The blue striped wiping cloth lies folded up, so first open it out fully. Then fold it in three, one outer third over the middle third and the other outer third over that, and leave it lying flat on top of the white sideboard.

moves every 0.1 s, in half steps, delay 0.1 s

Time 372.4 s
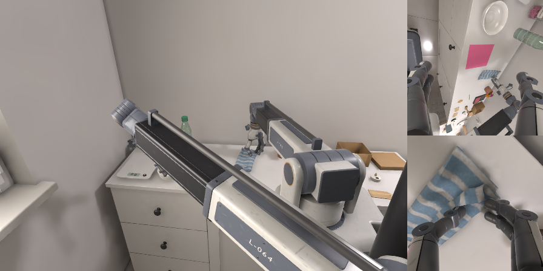C527 R556668514499600500588501547027t500478645i512521646m488522646e559604489 L460613430530583547493453588126t500575645i512426647m488426647e459566383

R493500493t500493501i500508501m500504500
R491500495t500492501i500508501
R494498497500500502500t500492500i500508500m500504500
R495498494t500490500i500509500m500504500
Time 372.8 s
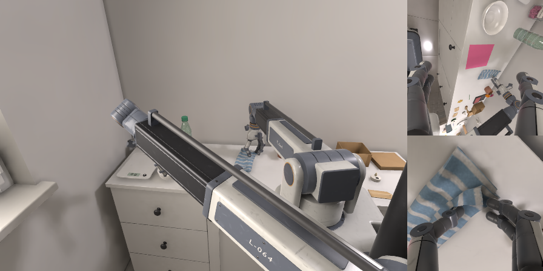C527 R555668513499600500588501547034t500474646i512526647m488525646e558604488 L460613430530583547493453588126t500575645i512426647m488426647e459566383

R497500494t500491500i500509500
R496498496t500492500i500509501m500504501
R496498496498500500500t500492500i500511501m500506501
R496498496t500493500m500505500
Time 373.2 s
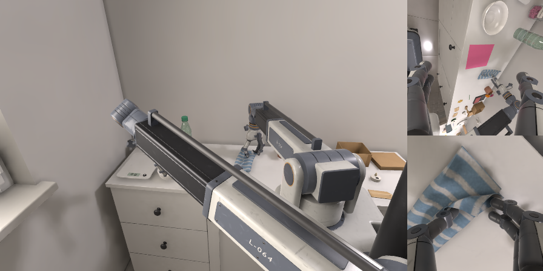C527 R554668513498600500588502547049t500465645i512532646m488529646e558604488 L460613430530583547493453588126t500575645i512426647m488426647e459566383

R496498496i500510500m500506500
R495500494t500501500
Rt500501500i500508500m500505500
R495498494
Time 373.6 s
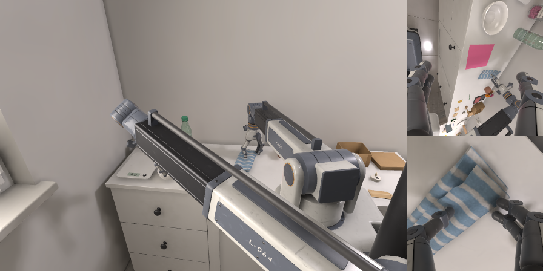C527 R553668512498600499588502547062t500459645i512541646m488535647e557604488 L460613430530583547493453588126t500575645i512426647m488426647e459566383

Rt500498500i500506500m500505500
R496498496
R496498496t500496500i500505500m500505500
R495498494500500502500i500503500
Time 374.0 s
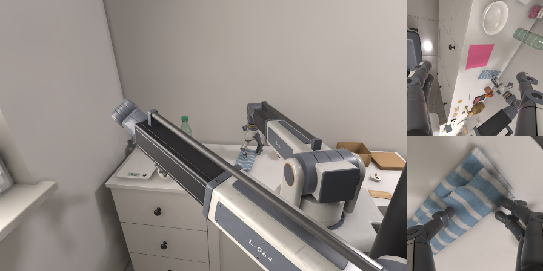C527 R552668512498600499588502547067t500459646i512546646m488540647e556604487 L460613430530583547493453588126t500575645i512426647m488426647e459566383

R495498494t500496500i500503500m500505500
R496498496t500496500
R496498496t500496500i500502500m500504500
R495498494t500496500m500504500
